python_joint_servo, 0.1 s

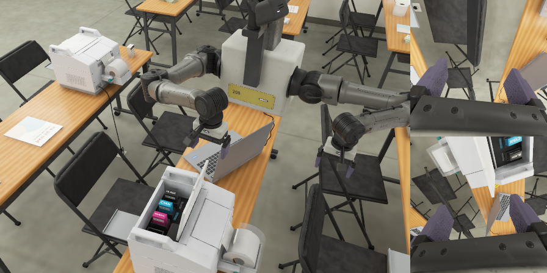R joints 98 7 -74 76 -86 109 -110, 543 27 1277, 0 0 -100, 0 -100 0, 94. L joints -8 98 17 133 102 -91 44, 332 397 1178, 0 0 -100, 0 -100 0, 94. Torso joints 424. Base. Camera 1262 361 2009, -68 -33 -65, -45 89 2
right.servo_j([1.716, 0.128, -1.291, 1.325, -1.497, 1.895, -1.912])
right.gripper.move(0.094)
left.servo_j([-0.137, 1.714, 0.291, 2.314, 1.778, -1.584, 0.776])
left.gripper.move(0.094)
torso.move(0.424)
base.move(0.000, 0.000, 0.000)

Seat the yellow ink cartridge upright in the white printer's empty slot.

right.servo_j([1.716, 0.130, -1.291, 1.328, -1.498, 1.894, -1.911])
left.servo_j([-0.140, 1.717, 0.291, 2.315, 1.779, -1.582, 0.777])
base.move(0.002, -0.009, 0.041)
